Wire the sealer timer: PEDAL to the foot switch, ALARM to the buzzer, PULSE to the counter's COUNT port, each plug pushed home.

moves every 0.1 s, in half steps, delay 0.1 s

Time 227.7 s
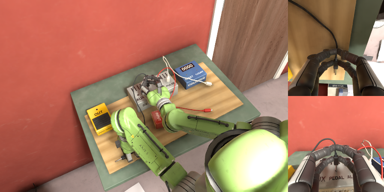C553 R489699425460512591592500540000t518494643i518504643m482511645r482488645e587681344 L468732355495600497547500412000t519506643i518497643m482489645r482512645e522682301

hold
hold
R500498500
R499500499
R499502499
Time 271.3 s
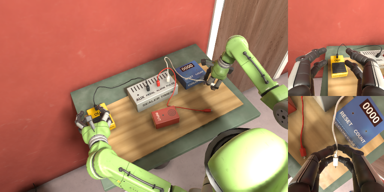C553 R559718434469594512521494598000t518500646i518506646m482510646r482487646e611670357 L438685374468532589594500534049t518533647i518468647m482467647r482532647e527684290

R500474508514514523500
R499472510514514523500e517520472 Le500498500
R500470511514514523500
R500470511514514523500
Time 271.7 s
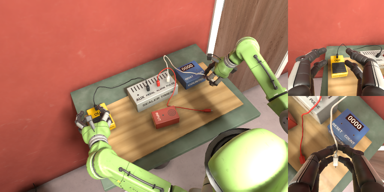C553 R558713437457587524531490595000t518500646i518506646m482510646r482487646e614673353 L438685374468532589594500534049t518533647i518468647m482467647r482532647e527684290

R499472510514514523500
R498476511514514523500
R496480513514514523500
R496484516514514523500
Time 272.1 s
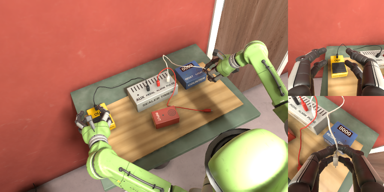C553 R557707440446576537543487589000t518500646i518506646m482510646r482487646e617676347 L438685374468532589594500534049t518533647i518468647m482467647r482532647e527684290

R494488519514514523500
R494490519514514523500
R494492519514514523500
R491492519515514525500
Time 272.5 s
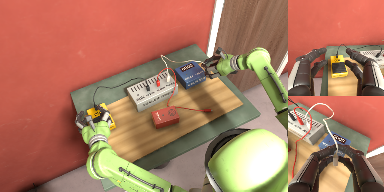C553 R556704445439562549554487583000t518500646i518506646m482510646r482487646e619679342 L438685375468532589594500534049t518533647i518468647m482467647r482532647e527684290

R491492519515514525500
R491492519514514523500
R491490519514514523500
R489490517515516525500
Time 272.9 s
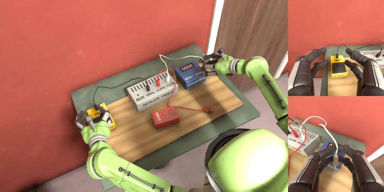C553 R553702450435545561564489576000t518500646i518506646m482510646r482487646e620683339 L438685374468532589594500534049t518533647i518468647m482467647r482532647e527684290

R489490517515516525500
R491492516514514523500
R492496517514514523500
R492510517514514523500
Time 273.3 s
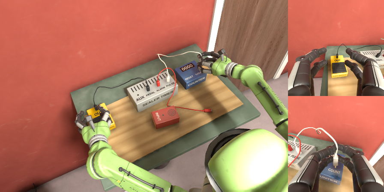C553 R551700455437525573575495566000t518500646i518506646m482510646r482487645e620687337 L438685374468532589594500534049t518533647i518468647m482467647r482532647e527684290

R491524516515514522500
R493528513511510518500
R498522509506506511500
R500510503503504506500
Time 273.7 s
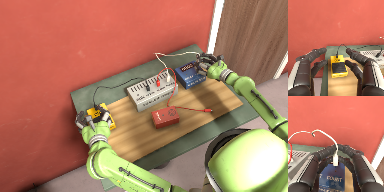C553 R549704458440512579579500561000t518500646i518506646m482510646r482487645e619691338 L438685375468532589594500534049t518533647i518468647m482467647r482532647e527684290

hold
R503498497
hold
hold
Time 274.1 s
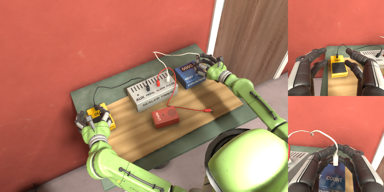C553 R549705458441510580580500560000t518500646i518506646m482510646r482487645e619693338 L438685374468532589594500534049t518533647i518468647m482467647r482532647e527684290

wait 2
R501500499503500500500
R501504496504500498500
R503506494506500497500
R503508494508500497500
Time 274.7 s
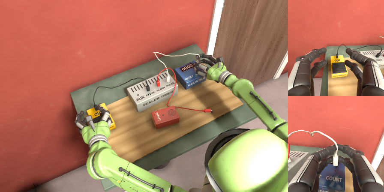C553 R549706458441509580580498560000t518500646i518506646m482510646r482487645e620694338 L438685375468532589594500534049t518533647i518468647m482467647r482532647e527684290

R501508496507500498500
R500506497504500498500
hold
hold
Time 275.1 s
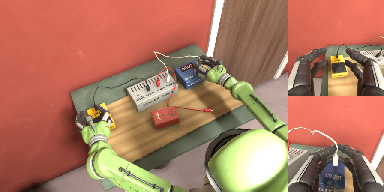C553 R549708457441507580580495559000t518500646i518506646m482510646r482487645e620696338 L438685375468532589594500534049t518533647i518468647m482467647r482532647e527684290

hold
hold
R501498496
hold
R501500496
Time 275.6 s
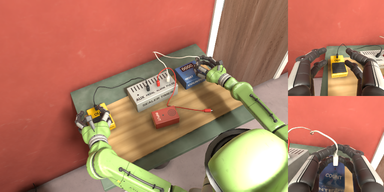C553 R549708457441507580580495560000t518500646i518506646m482510646r482487645e620696337 L438685374468532589594500534049t518533647i518468647m482467647r482532647e527684290

R501504496
R503504497
R501504499
R501504499
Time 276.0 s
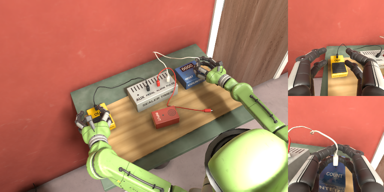C553 R549708457441507580580495560000t518500646i518506646m482510646r482487645e620697337 L438685375468532589594500534049t518533647i518468647m482467647r482532647e527684290

R500504497
hold
hold
hold
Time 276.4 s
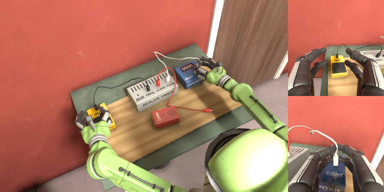C553 R549709457441507580580494560000t519500646i518506646m482511646r482488645e620697337 L438685375468532589594500534049t518533647i518468647m482467647r482532647e527684290

R501504499
R501508499
R501510499
R504510498
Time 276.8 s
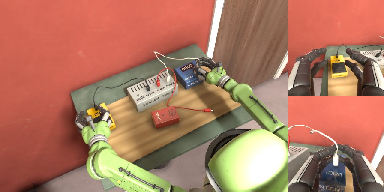C553 R549710457441507580580494560000t519500646i518506646m482511646r482488645e620697337 L438685374468532589594500534049t518533647i518468647m482467647r482532647e527684290

R503508500
R503510500
hold
hold
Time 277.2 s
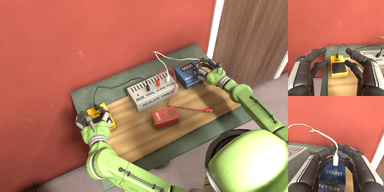C553 R549711457441506580580494560000t519500646i518506646m482510646r482487645e620698338 L438685374468532589594500534049t518533647i518468647m482467647r482532647e527684290

R503510497
R503512497
R503514497
R503516497
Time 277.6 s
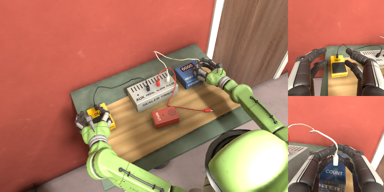C553 R549711457441506580580495560000t519500646i518506646m482511646r482488645e620698337 L438685374468532589594500534049t518533647i518468647m482467647r482532647e527684290

hold
hold
hold
hold
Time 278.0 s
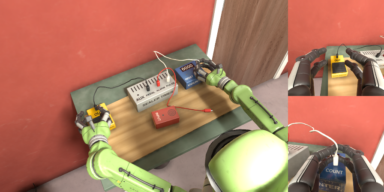C553 R549712457441506580580495560000t519500646i518506646m482511646r482488645e620699337 L438685374468532589594500534049t518533647i518468647m482467647r482532647e527684290

R501510499
R501514499
R501516499
R503518497
hold
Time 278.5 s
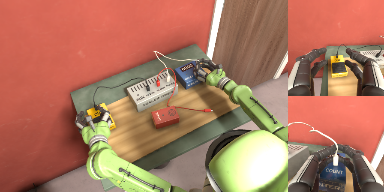C553 R549712457441506580580494559000t519500646i518506646m482511646r482488645e620699338 L438685374468532589594500534049t518533647i518468647m482467647r482532647e527684290

R503518497
hold
hold
R503522497
R503524497
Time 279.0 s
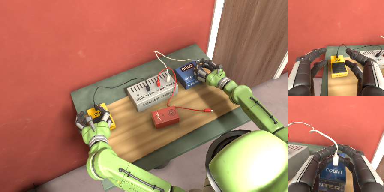C553 R549712457441505580580494559000t519500646i518506646m482511646r482488645e620699338 L438685374468532589594500534049t518533647i518468647m482467647r482532647e527684290

R503526497
R501528499
hold
hold
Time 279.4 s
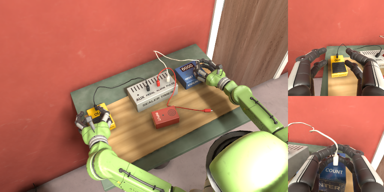C553 R549712457441505580580494559000t519500646i518506646m482511646r482488645e619700338 L438685374468531589594500534049t518533647i518468647m482467647r482532647e527684290

hold
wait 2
R501524499
R501520499
R501516499
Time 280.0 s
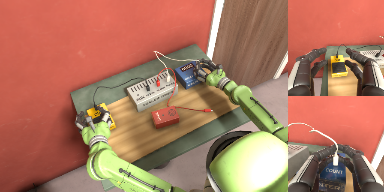C553 R549712457441505580580494559000t519500646i518506646m482511646r482488645e619700338 L438685374468531589594500534049t518533647i518468647m482467647r482532647e527684290

R503512497
R501508499
R501504499
R501504499
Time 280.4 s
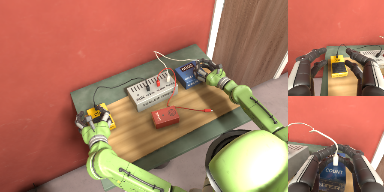C553 R549712457441506580580495560000t519500646i518506646m482511646r482488645e620699338 L438685374468532589594500534049t518533647i518468647m482467647r482532647e527684290

hold
hold
R501502499
hold
R501500499
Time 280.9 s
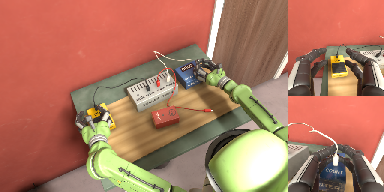C553 R549712457441507580580495560000t519500646i518506646m482511646r482488645e620698338 L438685374468532589594500534049t518533647i518468647m482467647r482532647e527684290

R501498499
R501496499
hold
hold
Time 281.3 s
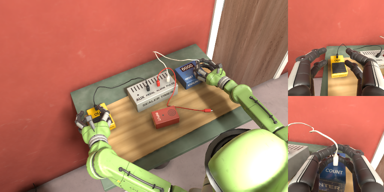C553 R549712457441507580580495560000t519500646i518506646m482511646r482488645e620698337 L438685375468532589594500534049t518533647i518468647m482467647r482532647e527684290

hold
hold
hold
R501496496
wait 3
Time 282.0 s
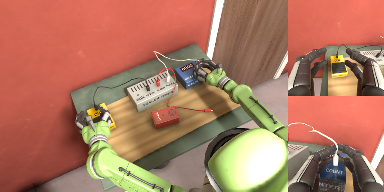C553 R549712457441507580580495560000t519500646i518506646m482511646r482488645e620698337 L438685375468532589594500534049t518533647i518468647m482467647r482532647e527684290

R503498497t500526482i500461472
Rt500516489i500472482m500472484r500528485
Rt500495497i500496495m500493496r500508496
Rt500483500i500514500m500509500r500493500
Rt500479501i500518501m500512501r500490501
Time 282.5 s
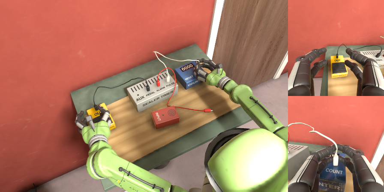C553 R549712456441507580580495560000t519497645i518505645m482511646r482487646e620698337 L438685375468532589594500534049t518533647i518468647m482467647r482532647e527684290

Rt500484502i500520502m500512501r500490501
Rt500494501i500509501m500506501r500494501
R501502499i500502500m500501500r500499500
Ri500498500
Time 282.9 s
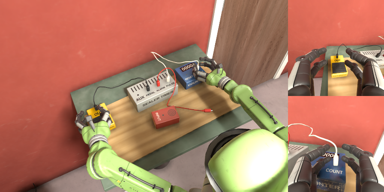C553 R549712456441507580580495560031t519477646i518524646m482523646r482477646e620698337 L438685374468532589594500534049t518533647i518468647m482467647r482532647e527684290

Rr500501500
hold
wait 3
R501500499
hold
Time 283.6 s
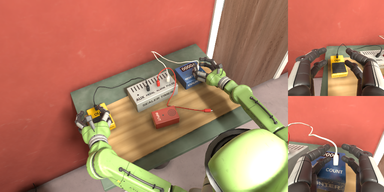C553 R549712456441507580580495560028t519478647i518522646m482522646r482478646e620698337 L438685374468532589594500534049t518533647i518468647m482467647r482532647e527684290

hold
hold
R511496488
R522494474
R529490456497498494500
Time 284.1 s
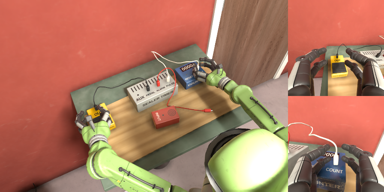C553 R551712455441507580580495560028t519478647i518522646m482522646r482478646e621698334 L438685375468532589594500534049t518533647i518468647m482467647r482532647e527684290

R530486446494494489500t500501500
R521482454491490483500t500501500
R509482467489486476500t499500500
R503484476486486474500t500499500
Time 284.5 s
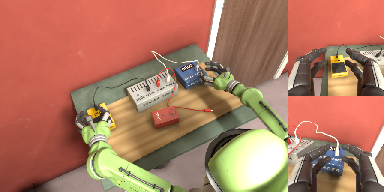C553 R555710446438515577577491563028t519479647i518522646m482522646r482478646e625694327 L438685374468532589594500534049t518533647i518468647m482467647r482532647e527684290

R503488479486486474500t500501500
R503488479486486474500t501500500i500499500m500499500r500501500
R503486476486486474500
R503484476486486474500
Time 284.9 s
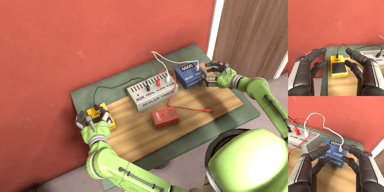C553 R556707440436537567566483573027t519479647i518522646m482522646r482478646e624688327 L438685375468532589594500534049t518533647i518468647m482467647r482532647e527684290

R503486476486486474500
R500492476485486475500
R499496475485486475500
R496502472486486474500
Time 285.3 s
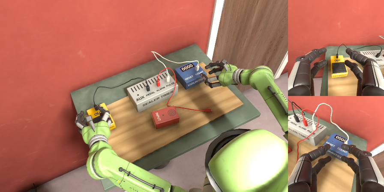C553 R556706435438553557556479580027t519479647i518521646m482521646r482479646e624685329 L438685374468532589594500534049t518533647i518468647m482467647r482532647e527684290

R495506471485486472500
R496506469485486472500
R496504469486486474500
R495504471486486474500
